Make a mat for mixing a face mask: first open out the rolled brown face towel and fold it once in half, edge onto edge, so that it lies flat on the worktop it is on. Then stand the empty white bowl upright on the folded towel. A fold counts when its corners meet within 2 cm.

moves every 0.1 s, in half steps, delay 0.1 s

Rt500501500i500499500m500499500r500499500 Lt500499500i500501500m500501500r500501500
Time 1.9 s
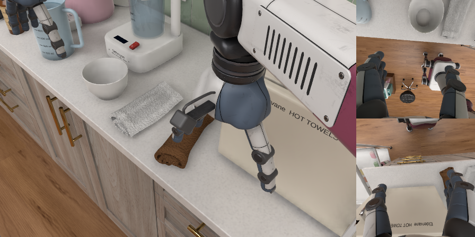C545 R517599326500600500430500571126t500425645i523574647m500574647r477574647e536540249 L427601410500600500570500429126t500576645i523426647m500426647r477426647e430521333

R504498493t500509500i500491500m500491500r500491500 L518508504500520500500t500491500i500509500m500509500r500509500
R511496483t500512500i500488500m500488500r500488500 L548522512500552500500t500488500i500512500m500512500r500512500
R519494476t500511500i500489500m500489500r500489500 L571532515500574500500t500489500i500511500m500511500r500511500
R520494475t500509499i500490499m500490499r500490499 L578532513500580500500t500491500i500511500m500511500r500511500
R517494475t500507499i500489499m500489499r500489499 L575530505501582499500t500493500i500511500m500511500r500511500
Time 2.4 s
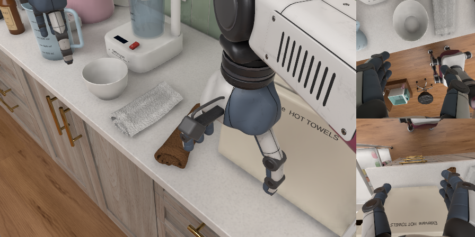C545 R520598322500600500429500571105t500437646i523560647m500560647r477560647e537540244 L440606412499600500531500405106t500563645i523439647m500439647r477439647e429522338

R519494473t500506500i500489500m500489500r500489500 L574528498501580499500t500494500i500511500m500511500r500511500
R519494473t500506500i500488500m500488500r500488500 L572524488500580497500t500494500i500511500m500511500r500511500
R519494473t500507500i500487500m500487500r500487500 L572522479499580499500t500493499i500511500m500511500r500511500e504506507
R517494475t500508500i500488500m500488500r500488500 L571520472501580499500t500492499i500511500m500511500r500511500
R520494475t500509500i500488500m500488500r500488500 L572520465501580499500t500491499i500511500m500511500r500511500
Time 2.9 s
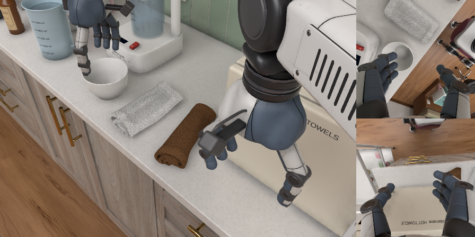C545 R524596315500600500429500571079t500446645i523542647m500542646r477542646e539541236 L459613408500600500458500409081t500554645i523456647m500456647r477456647e430524341

R514494480t500510499i500495500m500495500r500495500 L571518461500580500500t500491500i500512500m500512500r500512500
Rt500510500i500495500m500495500r500495500 L571518461500580500500t500490500i500512500m500512500r500512500
Rt500511500i500496500m500496500r500496500 L571520461499580499500t500490500i500512500m500512500r500512500
Rt500510500 L571520461499580499500t500490500i500507500m500507500r500507500
Rt500502500i500498500m500498500r500498500 L571518461499580499500t500489500i500506500m500506500r500506500
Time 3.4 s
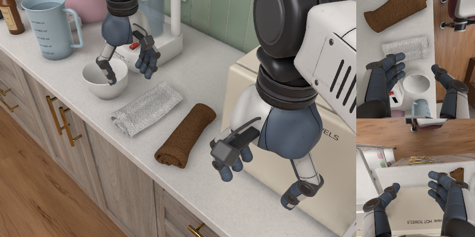C545 R526595312500600500430500571060t500457645i523535647m500535647r477535647e540541234 L476618398500600500410500455055t500543645i523471647m500471647r477471647e431525342

Rt500511498i500493499m500493499r500493499 L571518461499580499500t500488500i500504500m500504500r500504500
Rt500502500i500499500m500499500r500499500 L569520462500578500500t500488500e521520510
Rt500511498i500495499m500495499r500495499 L569522462501578499500t500499500e525522509
Rt500501500i500503500m500503500r500503500 L565524464500576497500t500493498i500505499m500505499r500505499e524524513
L561526468499570499500t500495500i500501500m500501500r500501500
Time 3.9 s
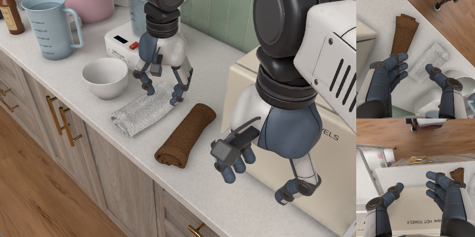C545 R526595312500600500430500571045t500467644i523530646m500530646r477530646e540541234 L496624387500600500406500534038t500531645i523476647m500476647r477476647e438531346

L552536473500548500500t500493498i500503499m500503499r500503499
L544544479500522500500t500487497i500505498m500505498r500505498
L528536486t500498500i500500499m500500499r500500499
Li500497501m500497501r500497501
R500500500 Lt500504502
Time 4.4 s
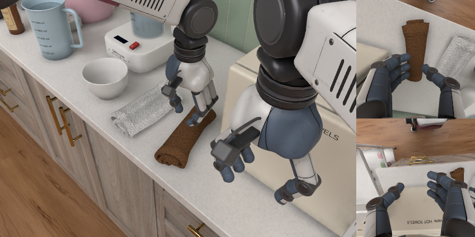C545 R526595312500600500430500571050t500465644i523533646m500533646r477533646e540541234 L506632382499600500416500554026t500523644i523479646m500479646r477479646e444538347

Li500497501m500497501r500497501
hold
L500514500500496500500
L497534497501494499500
L496544496501494499500
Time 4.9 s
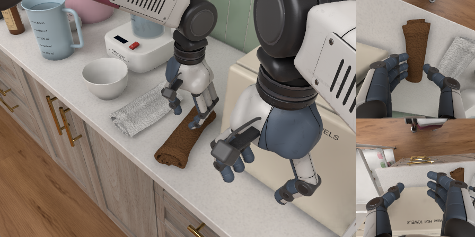C545 R526596312500600500430500571050t500465644i523533646m500533646r477533646e540541234 L506635382500600500414500552032t500525645i523476647m500476647r477476647e445539347

L496544496499494499500
L500538497
L499532499500498500500
L500526500
L499524499
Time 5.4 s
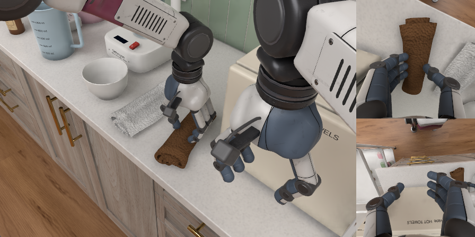C545 R526596312500600500430500571050t500465644i523533646m500533646r477533646e540541234 L505645381500600500413500549032t500525645i523476647m500476647r477476647e447542349

L500518500
L500510500
hold
L500504500t500499500i500501500m500501500r500501500
Lt500491500i500509500m500509500r500509500
Lt500488500i500512500m500512500r500512500
Lt500488500i500512500m500512500r500512500
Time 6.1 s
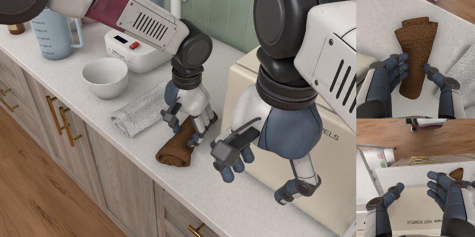C545 R526596312500600500430500571050t500465644i523533646m500533646r477533646e540541234 L505647381501600500413501549029t500524645i523478646m500477646r477477646e448543349

Lt500496499i500501500m500502500r500501500
Lt500490497i500504499m500506498r500504499
Lt500487495i500506498m500508497r500506498
hold
Li500506498
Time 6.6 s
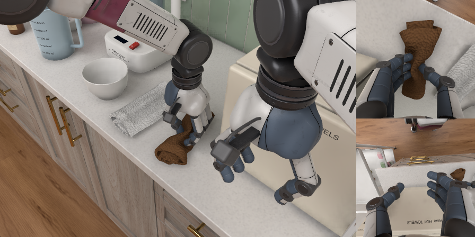C545 R526596312500600500430500571050t500465644i523533646m500533646r477533646e540541234 L505647381501600500413501549013t500514644i523487646m500484647r477487646e448543349

hold
hold
L500492500
L500478500
L500464500
L500454500
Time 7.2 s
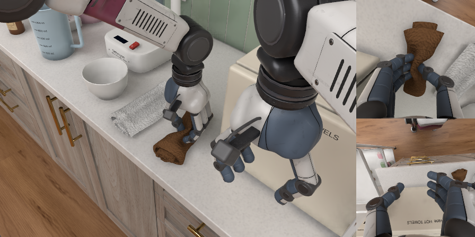C545 R526596312500600500430500571050t500465644i523533646m500533646r477533646e540541234 L505643381501600500413501549011t500513644i523488646m500484647r477488646e446541348

L500446500
L500438500
L500434500
L499430501
L499448501
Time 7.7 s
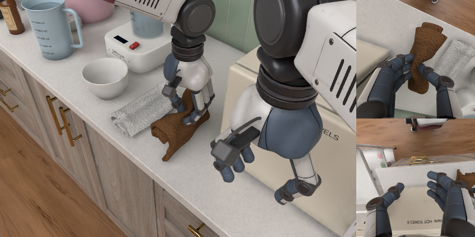C545 R526595312500600500430500571050t500465644i523533646m500533646r477533646e540541234 L505628381501600500413500549011t500513644i523488646m500484647r477488646e443536346

L500476500
hold
hold
hold
hold
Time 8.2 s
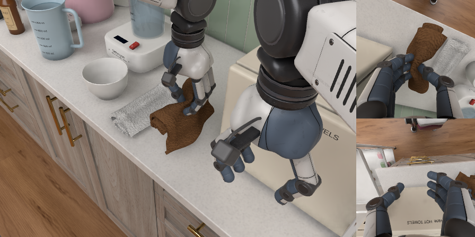C545 R526596312500600500430500571050t500465644i523533646m500533646r477533646e540541234 L505623381500600500413500549011t500513644i523488646m500484647r477488646e441534346

hold
hold
hold
hold
hold
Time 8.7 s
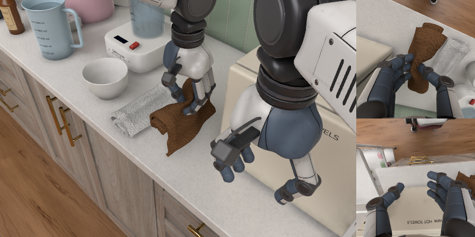C545 R526595312500600500430500571050t500465644i523533646m500533646r477533646e540541234 L505623381501600500413500549011t500513644i523488646m500484647r477488646e441534345

hold
hold
hold
hold
hold
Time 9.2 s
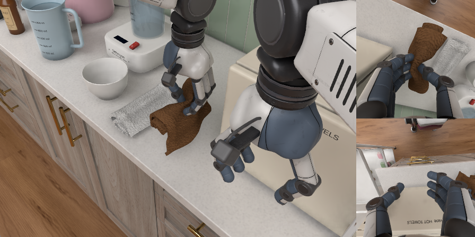C545 R526596312500600500430500571050t500465644i523533646m500533646r477533646e540541234 L505623381501600500413500549011t500513644i523488646m500484647r477488646e441534346

hold
hold
hold
hold
hold
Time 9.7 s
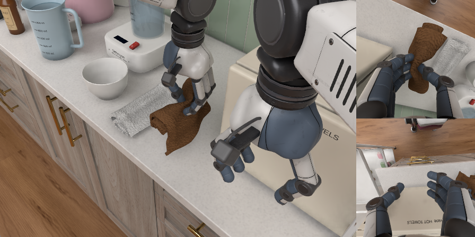C545 R526596312500600500430500571050t500465644i523533646m500533646r477533646e540541234 L505623381501600500413500549011t500513644i523488646m500484647r477488646e441534346

hold
hold
hold
hold
hold
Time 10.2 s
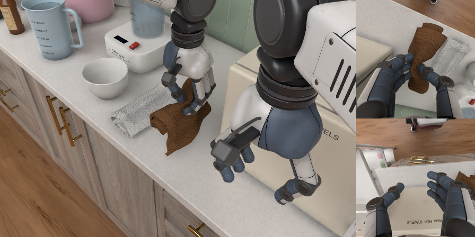C545 R526596312500600500430500571050t500465644i523533646m500533646r477533646e540541234 L505623381501600500413500549011t500513644i523488646m500484647r477488646e441534346

hold
hold
hold
hold
hold
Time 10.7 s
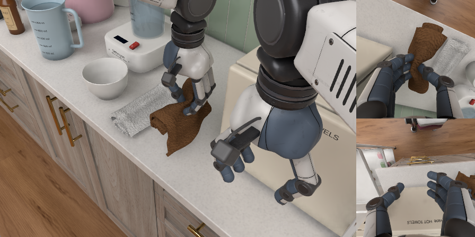C545 R526596312500600500430500571050t500465644i523533646m500533646r477533646e540541234 L505623381501600500413500549011t500513644i523488646m500484647r477488646e441534346

hold
L489502489500528500500
L477502477500558500500
L473502473500570500500e470478504
L475502472500570500500
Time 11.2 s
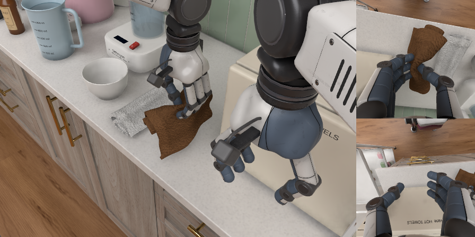C545 R526595312500600500430500571050t500465644i523533646m500533646r477533646e540541234 L501624378501600500434500575011t500513644i523488646m500484647r477489646e437531346

L475504472499570501500
L475502474500570500500m500508498
L473502473500570500500
L475502472500570500500i500504499
L476502473499570501500r500503499
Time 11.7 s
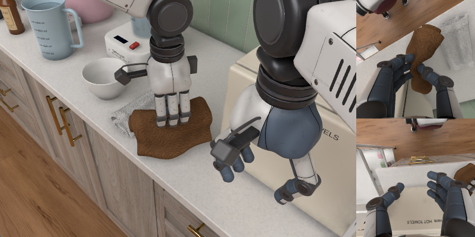C545 R526595312500600500430500571050t500465644i523533646m500533646r477533646e540541234 L495624371501600500486500599010t500512644i523488646m500485647r477489646e430527350

L475504474499570501500
L475504474500570500500t500491496
L478506474500570500500i500504498
L480508477500570500500
L482514482500566500500e486504520
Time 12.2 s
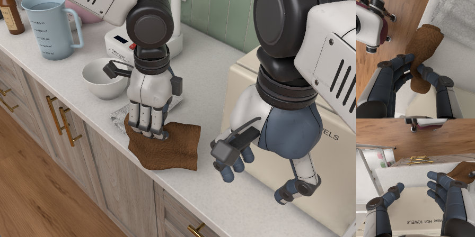C545 R526595312500600500430500571050t500465644i523533646m500533646r477533646e540541234 L489625364500600500549500587010t500512644i523489646m500485647r477490646e422526356

L490524490500542500500
L500532500500518500500
L517530517
L531520534
L538512541
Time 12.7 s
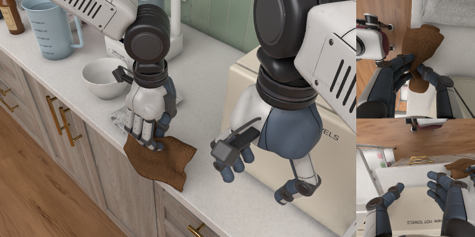C545 R526596312500600500430500571050t500465644i523533646m500533646r477533646e540541234 L490632366500600499570500572010t500512644i523489646m500485647r477491646e424531361

L538510541
L535516538
L534522534
L528526528
L524530524
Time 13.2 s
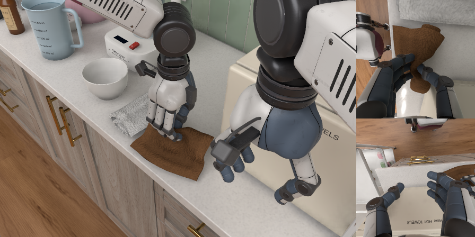C545 R526596312500600500430500571050t500465644i523533646m500533646r477533646e540541234 L499636375500600499570501572010t500512644i523489646m500485647r477491646e430538365

L522532526
L521530524
L514518514t500497498i500499500m500504498r500498500
Lt500506500i500492501m500497499r500491501
Lt500513501i500488501m500492499r500486501
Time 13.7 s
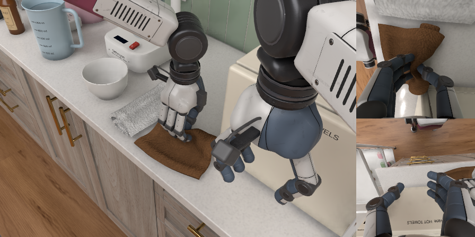C545 R526596312500600500430500571050t500465644i523533646m500533646r477533646e540541234 L504643380500600499570500572010t500512644i523488646m500485647r477490646e435545368

L499500499t500513501i500488501m500491500r500487501
L500502500t500512501i500492500r500492500
Lt500506500m500497500
Lt500502500i500499500r500499500
hold
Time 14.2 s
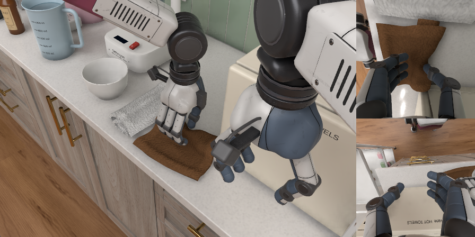C545 R526596312500600500430500571050t500465644i523533646m500533646r477533646e540541234 L504643380500600500570500572033t500526645i523476647m500476646r477476647e435545368

hold
L499498499
L496482496
L493468493
L486466486
L477474477
L470486470
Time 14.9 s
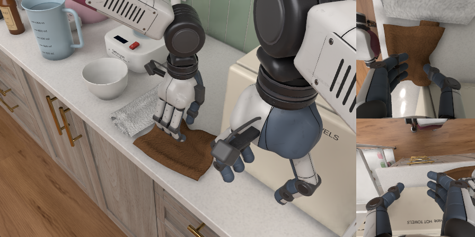C545 R526595312500600500430500571050t500465644i523533646m500533646r477533646e540541234 L502637377501600500570500572033t500526645i523476647m500476646r477476647e431540366

L466498463
L466512463
L469520469
L473528473
L476530476
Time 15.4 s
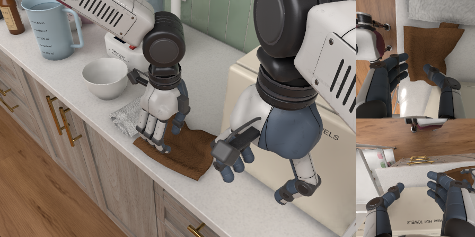C545 R526596312500600500430500571050t500465644i523533646m500533646r477533646e540541234 L494638369500600500570500572033t500526645i523476647m500476646r477476647e428535364

L486520483
hold
L500500500
hold
hold
L501504499500496500500
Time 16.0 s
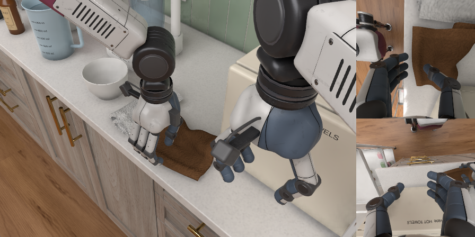C545 R526596312500600500430500571050t500465644i523533646m500533646r477533646e540541234 L491642366500600500570500572033t500526645i523476647m500476646r477476647e428535363

L503510497501492501500
L504512499501490501500
L504512499500488500500
L503510497500488500500
L503510497500490500500
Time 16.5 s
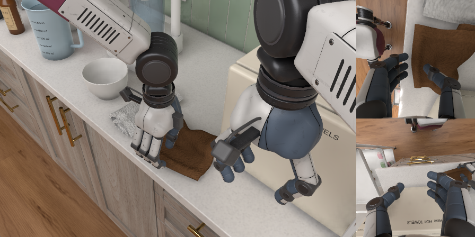C545 R526596312500600500430500571050t500465644i523533646m500533646r477533646e540541234 L491645366500600500563500577033t500526645i523476647m500476646r477476647e430535362

L503510497500492500500
L501512499
L500512500500498500500
L500512500
L500510500
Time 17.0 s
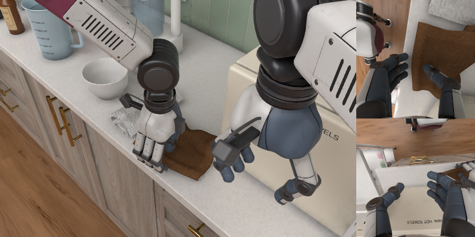C545 R526596312500600500430500571050t500465644i523533646m500533646r477533646e540541234 L492648365500600500559500580033t500526645i523476647m500476646r477476647e433537361

L500510500
L500512500
L500512500
L500512500
L500514500
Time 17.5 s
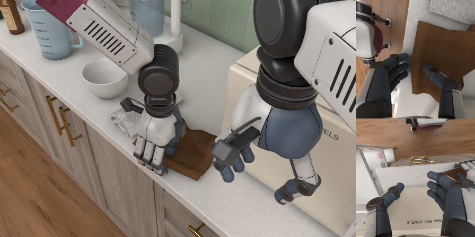C545 R526595312500600500430500571050t500465644i523533646m500533646r477533646e540541234 L492650365500600500560500580032t500526645i523476647m500476646r477476647e434538361

L500500500
hold
Lt500500501
hold
hold
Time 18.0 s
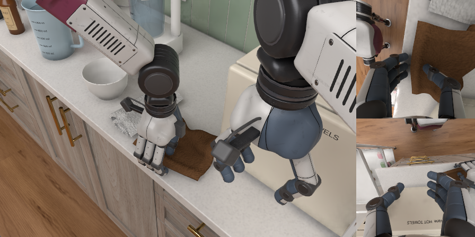C545 R526596312500600500430500571050t500465644i523533646m500533646r477533646e540541234 L492650365500600500560500580032t500525645i523476647m500476646r477476647e434538361

hold
Lt500495500i500505500m500505500r500505500
L499502499t500488500i500512500m500512500r500512500
Lt500488500i500512500r500512500
Lt500496500i500502500m500501500r500502500
Lt500495498i500503499m500502499r500502499
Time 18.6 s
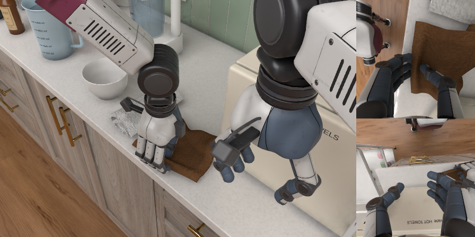C545 R526596312500600500430500571050t500465644i523533646m500533646r477533646e540541234 L492650365500600500560500580014t500517645i523486647m500486647r477486647e434538361

Lt500492497i500504499m500504499r500504499
Lt500490496i500506498r500506498
Lt500492498m500505499
Li500503499
hold
